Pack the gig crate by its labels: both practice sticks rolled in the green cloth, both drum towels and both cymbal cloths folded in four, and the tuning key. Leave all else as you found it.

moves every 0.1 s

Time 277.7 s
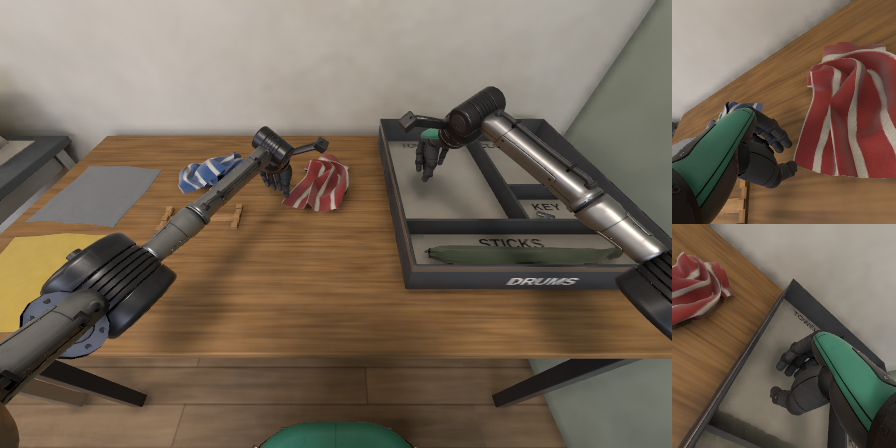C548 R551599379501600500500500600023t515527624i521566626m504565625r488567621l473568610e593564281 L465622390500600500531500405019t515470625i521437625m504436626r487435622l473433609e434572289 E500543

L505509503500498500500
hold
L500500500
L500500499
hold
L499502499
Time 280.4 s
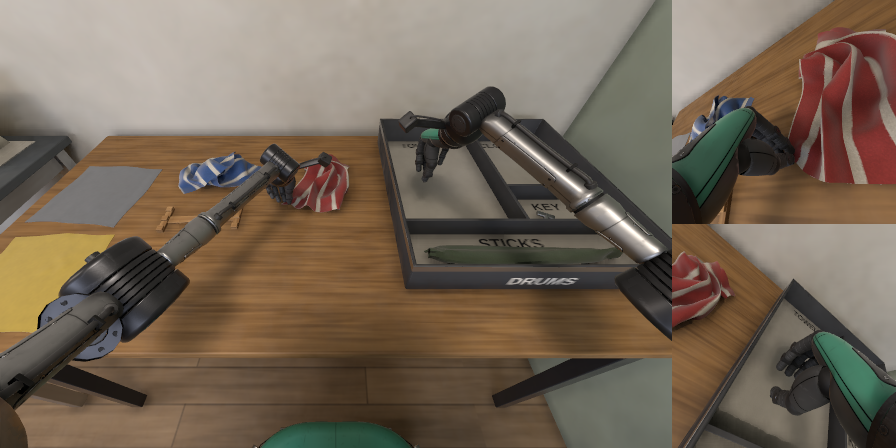C548 R551599379500600500500500600023t515527624i521566626m504565625r488567621l473568610e593565281 L466630390499600502532502405000t515458625i521448626m504449625r487450622l473444609e437573289 E500543

Li500503499m500501500l500506500
Lt501493497i500504498m500501499l500506500
Lt501489496i499506498m500502499
hold
Lt502489496i499507498m501503499
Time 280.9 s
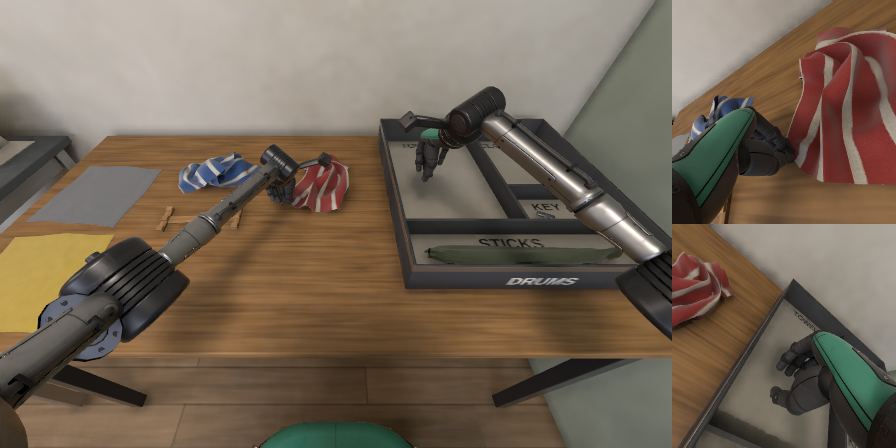C548 R551599379500600500500500600023t515527624i521566626m504565625r488567621l473568610e593564281 L466630390499600502532502405000t514456624i521449626m504450625r487453621l473451609e437573289 E500543

L499501499t503482493i499511496m501504498
L499500499t503479491i499513495m501505497
L500499499t504479491
L500497500e497497501
L500494500e496496501
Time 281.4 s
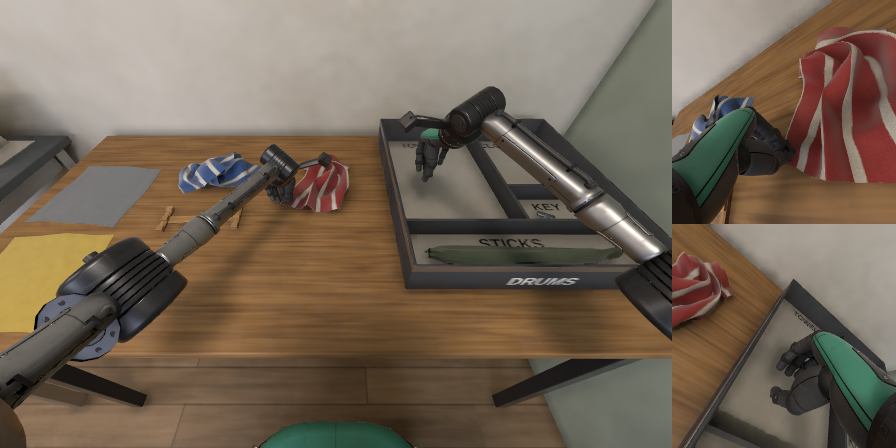C548 R552599379501600500500500600023t515527624i521566626m504565625r488567621l473568610e593564281 L466630390499600502532502405000t514454624i521450625m505451625r487453621l473451609e437573289 E500543

L500491500
L500488499
L500486499
L500484500t502499499i499502499m499500500r500497500l500497500
L501483500l500496500
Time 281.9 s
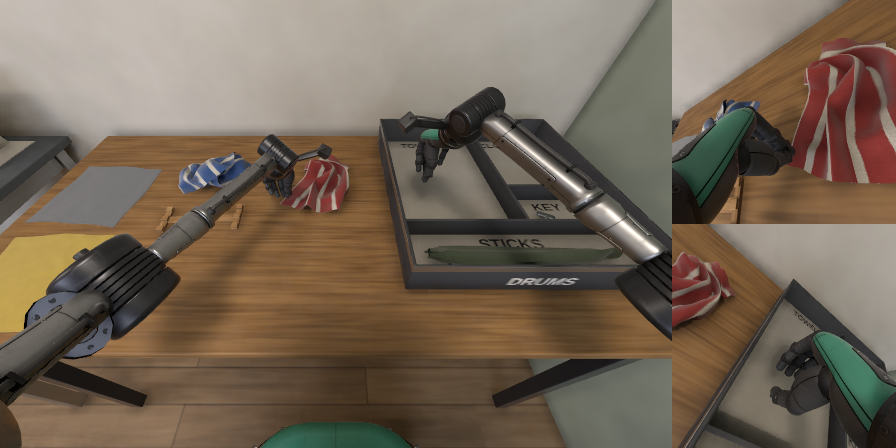C548 R552599379501600500500500600023t515527624i521566626m504565625r488567621l473568610e593565281 L466624390499600502532502405000t514456624i521450625m504451625r487451621l473449609e435572289 E500543

L500488500t502497499
Lt502490496i500504498m500501499
Lt503489496
Lt503491497i500503499
Lt503493498i499502499m500501500
hold
Lt503491498i499503499
Lt503490497
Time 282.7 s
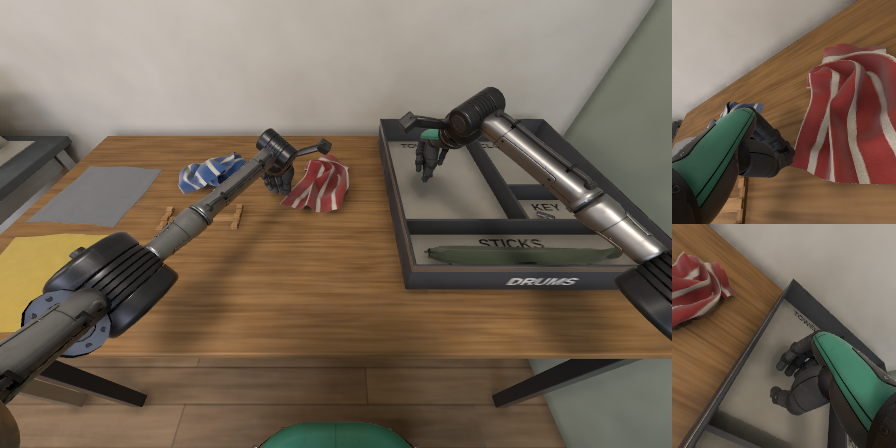C548 R551599379501600500500500600023t515527624i521566626m504565625r488567621l473568610e593565281 L466622390499600502532502405000t513457624i521451625m504451625r487450621l473447609e434572289 E500543

Lt503492498i500503499
Lt502496499i500502499m501500500
hold
hold
Lt502495498i500502499
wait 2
Lt502494498
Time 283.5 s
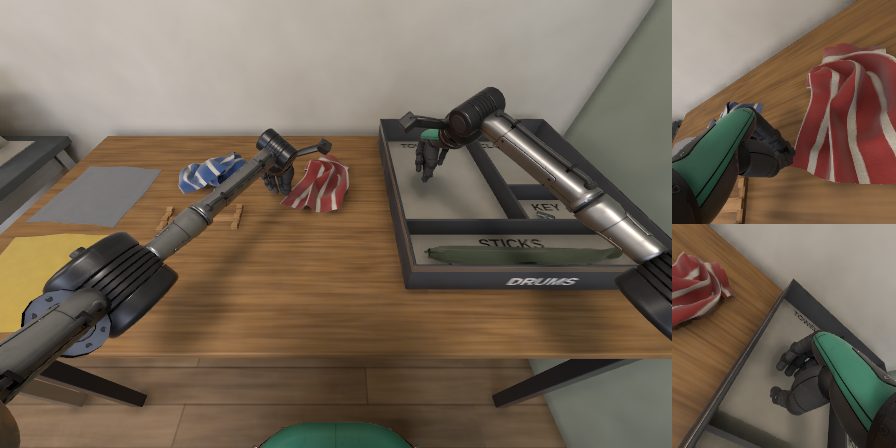C548 R552599379501600500500500600023t515527624i521566626m504565625r488567621l473568610e593565281 L466622390499600501532502405000t513457624i521451625m505450625r487450621l473447609e434572289 E500543

Lt502493498
hold
hold
Lt502494498
hold
hold
Lt502493498
hold
hold
Lt502494498
hold
hold
Lt502493498
hold
hold
Lt502494498
hold
hold
Lt502493498
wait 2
Lt502494498
hold
L501500500t502496499i500497501m500499500r500498501l499499500
L502502501500499500500t502506500i500491501m499491500r500490501l499493501
L503504502501498500500t502518501i501481501m499483501r500483501l499482501
L503506503501497500500t501521500i501480499m500481500r500480500l500482500
L503506502t500516500i500484499m500486500r501487499l501488499
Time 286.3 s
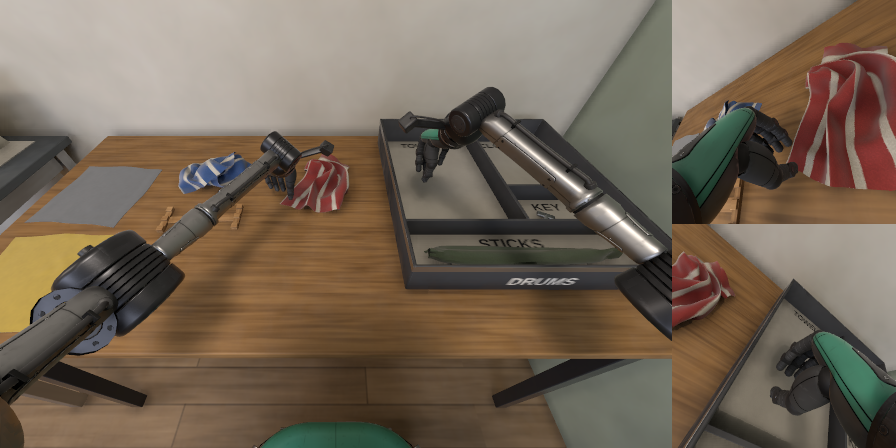C548 R552599379501600500500500600023t515527624i521566626m504565625r488567621l473568610e593565281 L467624391499600502535502406028t515474625i522432626m504432625r487430622l472429610e436572290 E500543

L503506501500498500500m500492500l501493499
L502506500500498500500r500498500
L502506500m500499500
L501505500
L501505500
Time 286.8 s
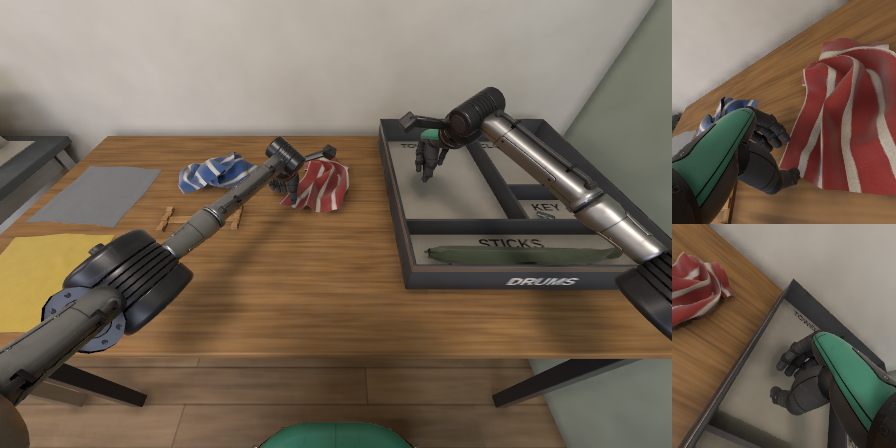C548 R551599379501600500500500600023t515527624i521566626m504565625r488567621l473568610e593565281 L468627391499600502537502407038t515480625i521426625m504427625r487426622l473424609e439571290 E500543

L500505500
L499506500
L500506499
L500506499
L500506500
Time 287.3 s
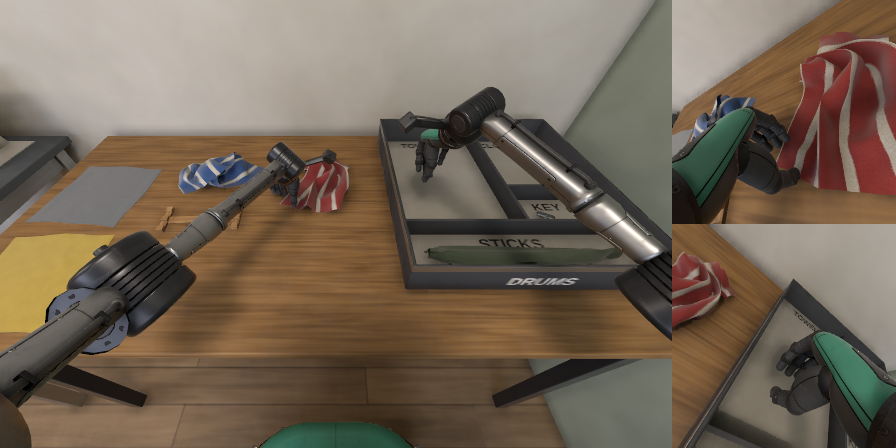C548 R552599379501600500500500600023t515527624i521566626m504565625r488567621l473568610e593565281 L468630391499600502537502407038t515480625i521426625m504427625r487426622l473424609e440572290 E500543

L500506500
L501504500
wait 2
Lt502501500
hold
Lt502497500i500502500m500503500r500503500l500502500
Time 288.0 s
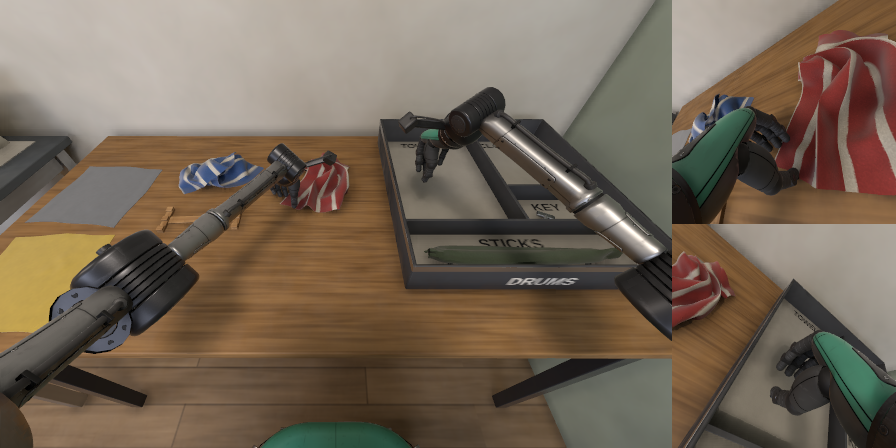C548 R552599379501600500500500600023t515527624i521566626m504565625r488567621l473568610e593565281 L468631391499600502537502407038t514479624i521427625m504427625r487426622l473424609e441572290 E500543

Lt502494500i500507500m500505500r500505500l500507500
Lt501493500i500510500m500505500r500505500
Lt501496500i500504500m500505500r500505500
Lt501496500i500504500m500505500r500505500l500504500
Lt501496500m500504500
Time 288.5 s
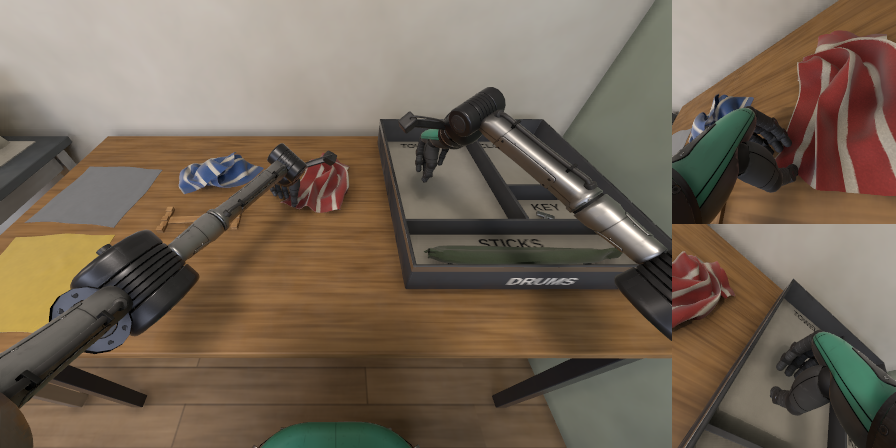C548 R551599379500600500500500600023t515527624i521566626m504565625r488567621l473568610e593565281 L468631391500600502537502407024t514474624i521436625m504435626r487435622l473433609e441572290 E500543

Lt501495500
Lt501497500r500504500l500504500
Lt501493498i500503499m500503499r500507500l500507500
Lt501491498i500505499m500504499
hold
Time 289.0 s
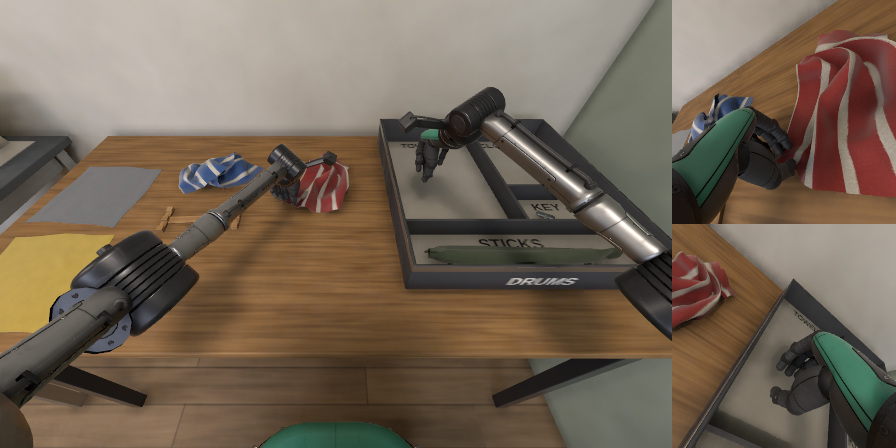C548 R551599379500600500500500600023t515527624i521566626m504565625r488567621l473568610e593565281 L468631391500600502537502407013t515467623i521440625m504439625r487442622l473440609e441572290 E500543

hold
L499502499t500499500r500502500l500502500
Lm500501500
Lt500498500i499502500m500502500r500502500
Ll500501500
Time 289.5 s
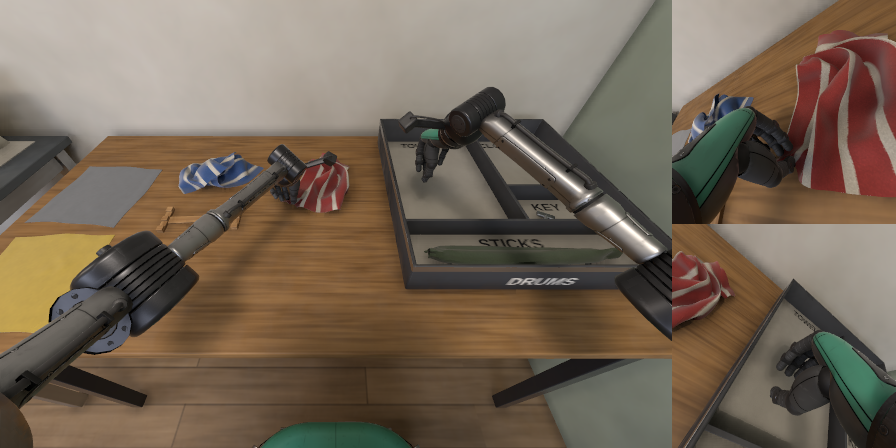C548 R551599379500600500500500600023t515527624i521566626m504565625r488567621l473568610e593565281 L468631391499600502537502407007t516464623i521442624m504441624r487444622l473442609e441572290 E500543

Lt500497500i500503500r500501500
Lt500497499m500502500r500502500l500502500
Lt500497499i500503499
Lm500502500r500502500l500502500
Lt500498500i500502500
hold
Lm500501500r500501500l500501500
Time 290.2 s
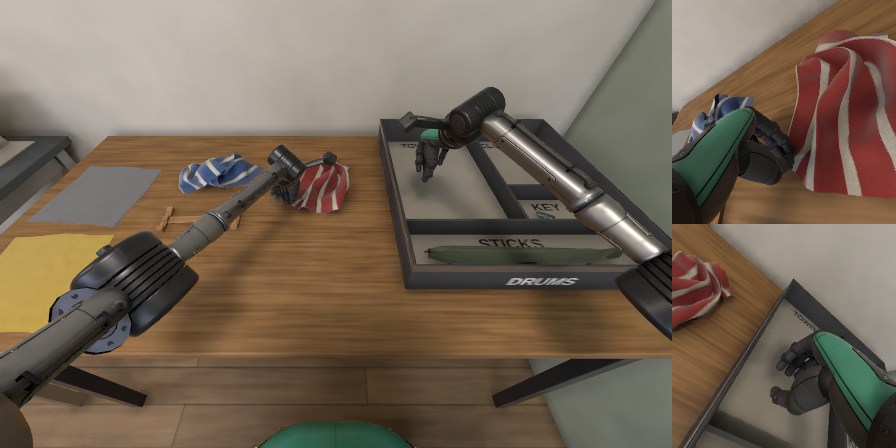C548 R551599379501600500500500600023t515527624i521566626m504565625r488567621l473568610e593565281 L468631391499600502537502407000t516459622i521446624m504444624r487447622l473445609e441572290 E500543

Lt500498500i500502500l500502500
Lm500502500r500502500
hold
Lt500498499i500502499m500502500r500502500l500501500
Lt500497499l499502500
hold
Ll500501500
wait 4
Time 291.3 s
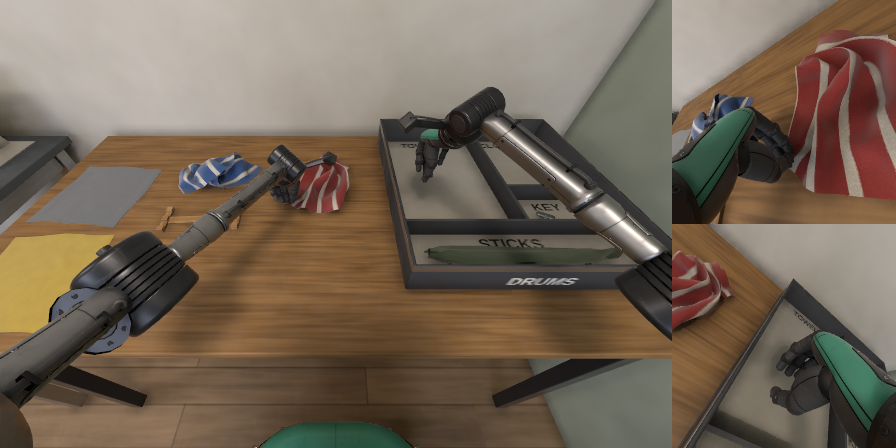C548 R551599379501600500500500600023t515527624i521566626m504565625r488567621l473568610e593565281 L468631391499600502537502407000t516458622i521448624m504447624r487450622l473449609e441572290 E500543

Lt500493498i499504499m500502500
L500501500t501487494i499508497m500504498
Lt501487494
L500500500t502488495i500508497m501503499r500501500l500501500
L500498499
L500497499t500508504i500498501m500499502r500503500l500502500
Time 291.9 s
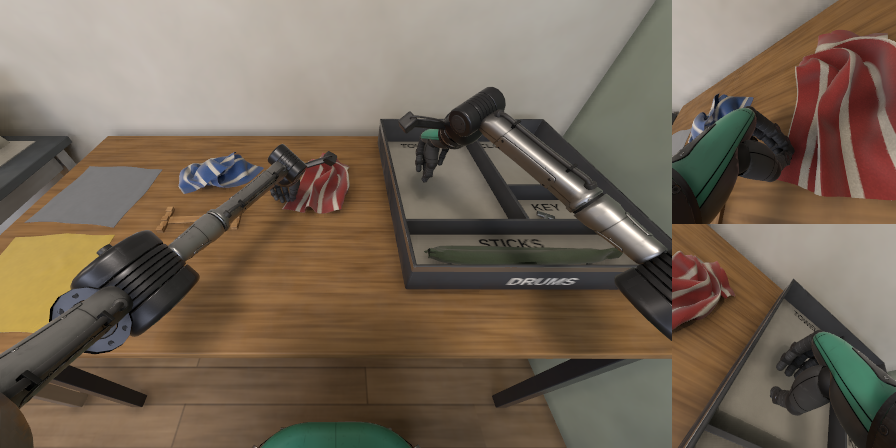C548 R552599379501600500500500600023t515527624i521566626m504565625r488567621l473568610e593565281 L468631391499600502537502407000t515453621i521448624m504449624r487451622l473449609e441572290 E500543

L500496500t500505504i500502501m500502502
L500495500t500502503m500503501
L500492500t500497501i500505500m500505500
L500491500t500494500i500505499
L501489500t500498499i499501499m500499499r500496500l500496500
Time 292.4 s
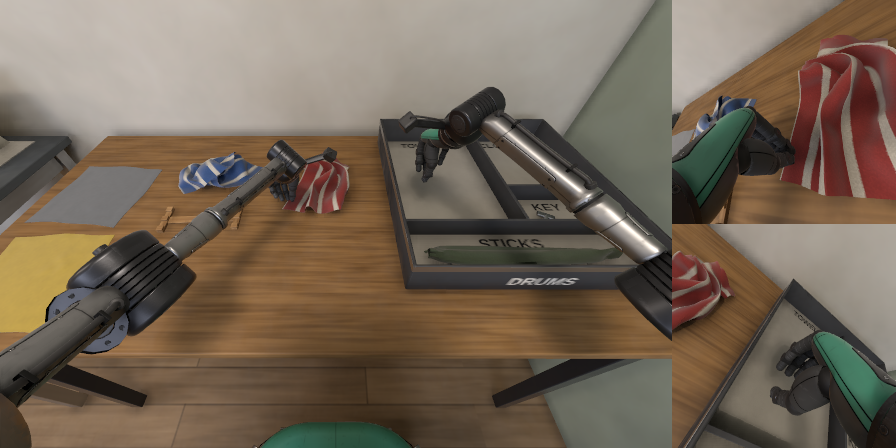C548 R552599379501600500500500600023t515527624i521566626m504565625r488567621l473568610e593565281 L468628391499600502537502407000t515458626i522450626m504451626r487453622l473451609e440572290 E500543

L501488500
L500485500
L500485501t502482492i499510496m500505497
L500489501t503478491i499512495m500506497
hold
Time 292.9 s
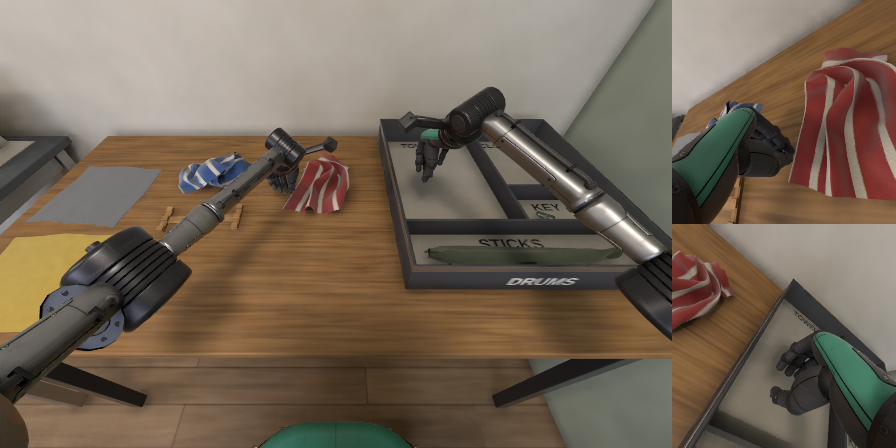C548 R552599379501600500500500600023t515527624i521566626m504565625r488567621l473568610e593565281 L468622391499600502537502407000t514454624i521449625m504450625r487449622l473447609e439571291 E500543

Lt503484493i499511496m501504498
Lt503487495i500509497
Lt502488495m501503498
Lt502489496i499509497
hold
Lt502489496
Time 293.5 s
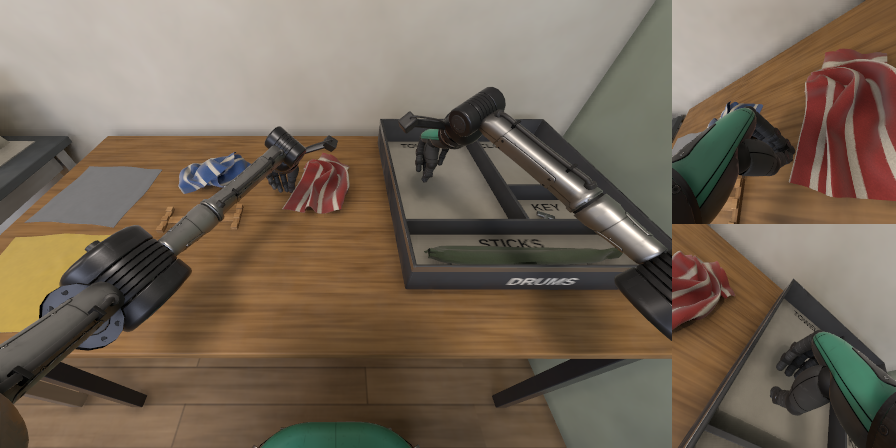C548 R552599379501600500500500600023t515527624i521566626m504565625r488567621l473568610e593565281 L468622391499600502537502407000t514455624i521449626m504450625r487449622l473447609e439570291 E500543

Lt502491497i499507497m500503499
Lt502491497
Li500507497
Lt502489495i500508497
Lt502488495
Lt502488495m500504498
Lt502486495i498510496
Lt502487495i498509496
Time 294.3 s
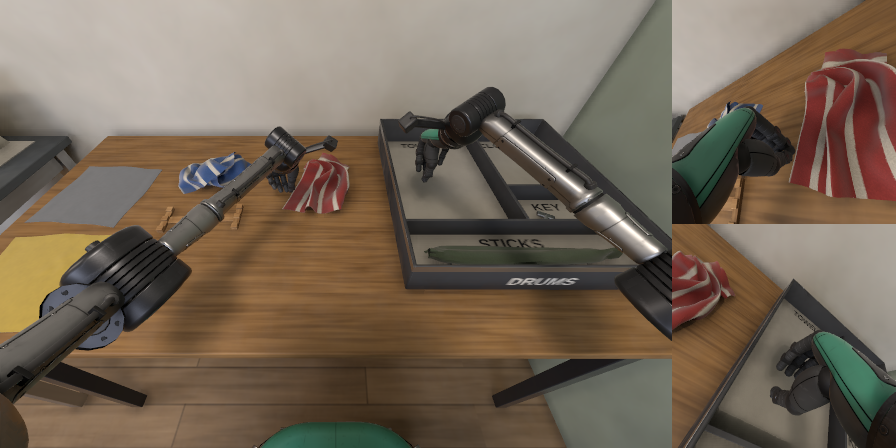C548 R552599379501600500500500600023t515527624i521566626m504565625r488567621l473568610e593565281 L468622391499600502537502407000t514454624i521448626m504450625r487449622l473447609e439570291 E500543

Lt502488495
Lt502490496i500508497
Lt503488495i500509497
Lt503487495
Lt502489495
Lt502490496i499508497m501503498
hold
Lt502488495i498509496m500504498
Lt502486494i498510496
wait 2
Lt503488495i499509496m501504498
hold
Lt503487495i499510496
Lt503484494i499511496m501505498
hold
Lt503489495i500509496m500504498
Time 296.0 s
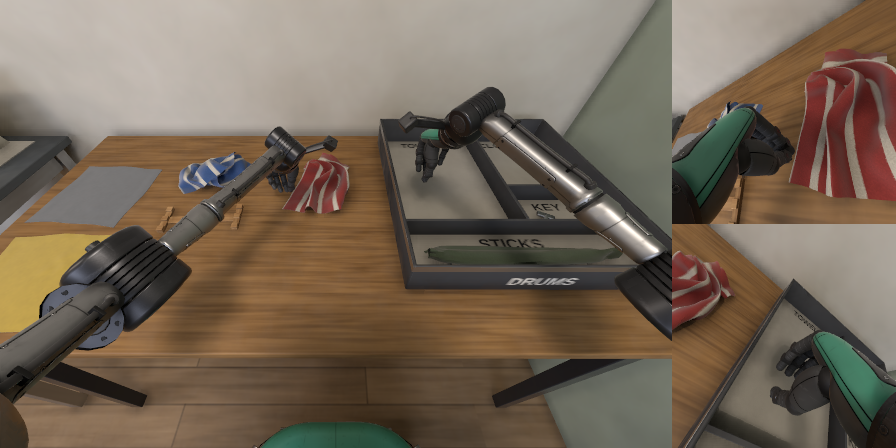C548 R552599379501600500500500600023t515527624i521566626m504565625r488567621l473568610e593565281 L468622391499600502537502407000t514453623i521448626m504449626r487449622l473447609e439570291 E500543

Lt502494497i500507497m500503498
Lt502492497i499508497
Lt503485494i498511496m501505498
Lt503483493
Lt502488495i499510496m500504498
Lt502492497i500508497
hold
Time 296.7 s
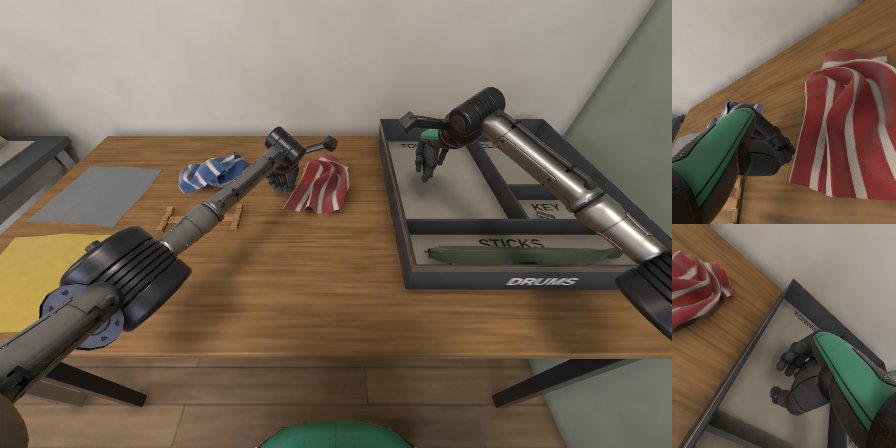C548 R552599379501600500500500600023t515527624i521566626m504565625r488567621l473568610e593565281 L468622391499600502537502407000t514453623i522449626m504450625r487449622l473447609e439570291 E500543

Lt502491496i499508497
hold
Lt502490496
Lt503488495i499509496m501504498
hold
Lt503487495i499510496
Lt503485494i498511496m500505498
hold
Lt502490496i498508497m501504498
Lt502495498i499506497m501502498
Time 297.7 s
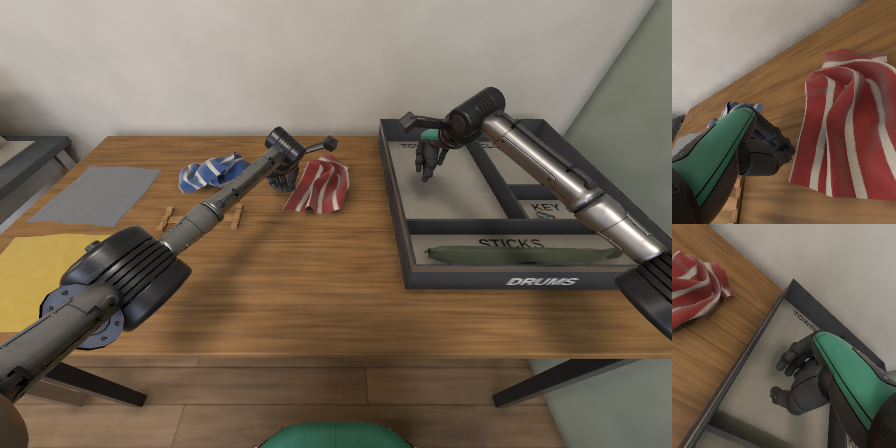C548 R552599379501600500500500600023t515527624i521566626m504565625r488567621l473568610e593565281 L468622391499600502537502407000t514453623i521448626m504450626r487449622l473447609e439570291 E500543

Lt502494498
Lt502489496i499509497m500504498
Lt503483492i498512495m500506497
Lt503487495i498511496m501505498
Lt503492497i499508497m501504499
Lt503491496m501504498
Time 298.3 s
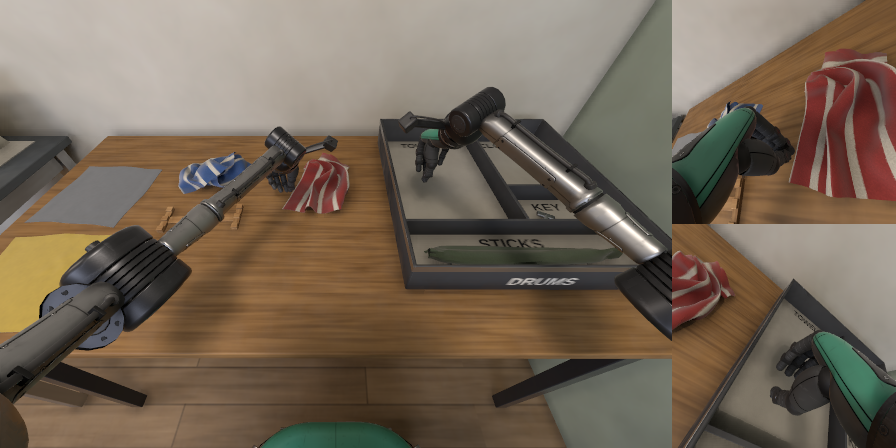C548 R552599379501600500500500600023t515527624i521566626m504565625r488567621l473568610e593565281 L468622391499600502537502407000t513452623i521448626m504449626r487449622l473447609e439570291 E500543

Lt502493497i500508497m500504498
Li499508497
Lt502490496i499509496
hold
Lt503489496m501504498
Lt503488495i498509496
Lm501505497
Lt503488495i498510496
Lt503487494i499511496
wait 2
Lt503489495
Li498510496
Lt503488495
hold
Li499511496
hold
Lt503489496i499510496m500505498
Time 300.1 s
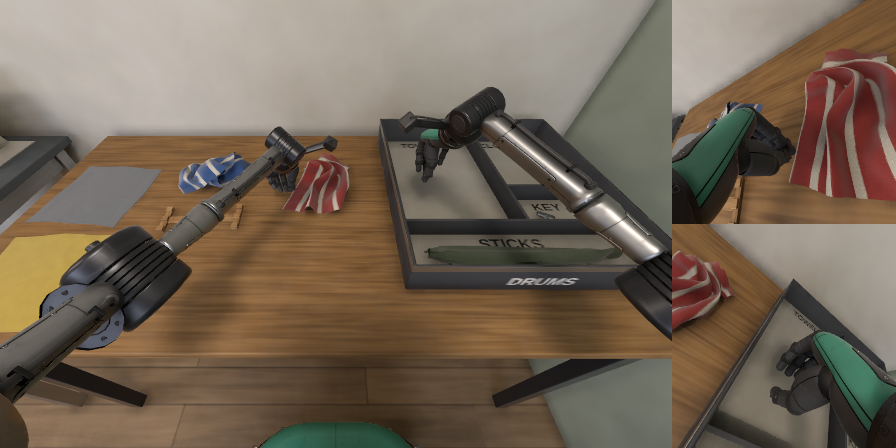C548 R552599379501600500500500600023t515527624i521566626m504565625r488567621l473568610e593565281 L468622391499600502537502407000t514452623i522449626m504449625r487449622l473447609e439570291 E500543

Lt502491496i498508496m500504498
Lt502492497i498507497
Lt502490496i498508497
Lt503487495i499511496m500505498
Lt503489496i499510496
Lt503492497i499508497m501504498
Lt502496499i498506498m501503499
Lt502495498m501503498
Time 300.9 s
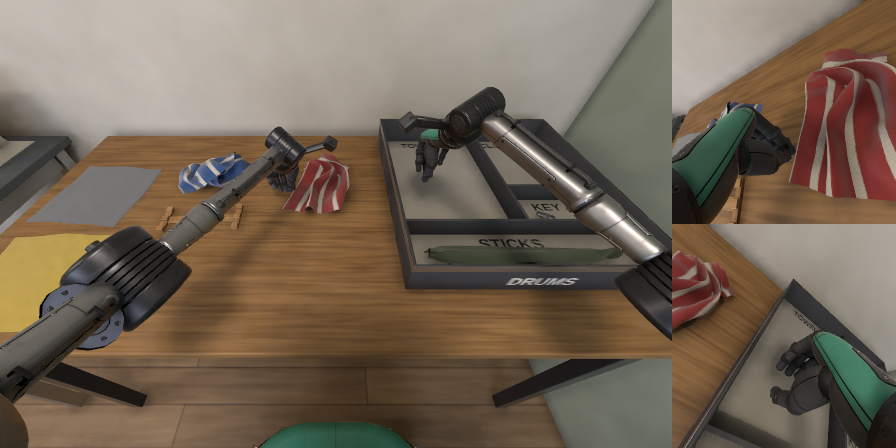C548 R552599379501600500500500600023t515527624i521566626m504565625r488567621l473568610e593565281 L468622391499600502537502407000t514452623i522448626m504449626r487449622l473447609e439570291 E500543

Lt502496498i498506497
Lt502498499i499505498m500502499
Lt502492497i499508497m500504498
Lt503486494i499511495m500505497
Lt503489495i499510496
Lm501504498
Lt503487495i499510496m501505498
Lt503486494i498511495m501505497
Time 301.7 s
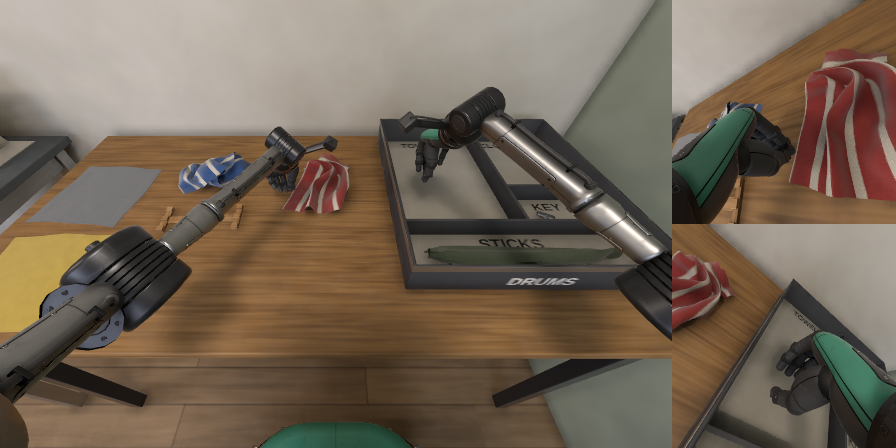C548 R552599379501600500500500600023t515527624i521566626m504565625r488567621l473568610e593565281 L468622391499600502537502407000t514451622i522449626m504449626r487449622l473447609e439570291 E500543

Lt503488495i498510496
Lt503490496m501505498
Lt504488495i499511496m501506498
Lt503489495i499511496
R499499498500499500500t500496500i500504499m500504500r500504500l500504500 L498497498501501500500t503491496i499509496m500504497r500499500
R496498493500495499500t500492500i500508499m500509500r500508500l500509500 L491488492502503500500t502502500i500500499m499495500r500492501l498493501
R493496488500490498500 L483479486504505500500t502519502i500486501m500486500r500486500l498484501
